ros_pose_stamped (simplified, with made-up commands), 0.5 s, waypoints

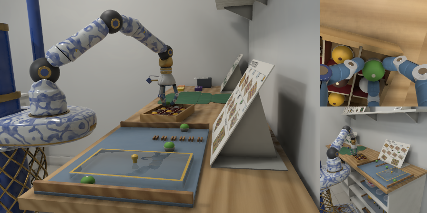R 480 382 49, 0 -1 -100, 46 89 -1, 30, tips 0 -23 146, 20 11 147, -19 11 146. Base. Camera 729 -1019 307, -20 96 -19, 98 19 -4
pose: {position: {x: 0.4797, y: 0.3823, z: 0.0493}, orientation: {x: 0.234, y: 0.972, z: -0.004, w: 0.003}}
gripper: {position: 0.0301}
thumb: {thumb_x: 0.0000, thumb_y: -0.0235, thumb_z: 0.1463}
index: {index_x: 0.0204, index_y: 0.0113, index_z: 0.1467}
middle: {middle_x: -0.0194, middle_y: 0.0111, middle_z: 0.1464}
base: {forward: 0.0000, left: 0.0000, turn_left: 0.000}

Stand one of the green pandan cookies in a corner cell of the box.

pose: {position: {x: 0.4796, y: 0.3823, z: 0.0494}, orientation: {x: 0.235, y: 0.972, z: -0.004, w: 0.003}}
gripper: {position: 0.0313}
thumb: {thumb_x: 0.0000, thumb_y: -0.0244, thumb_z: 0.1462}
index: {index_x: 0.0213, index_y: 0.0118, index_z: 0.1471}
middle: {middle_x: -0.0204, middle_y: 0.0116, middle_z: 0.1464}
base: {forward: 0.0000, left: 0.0001, turn_left: 0.000}
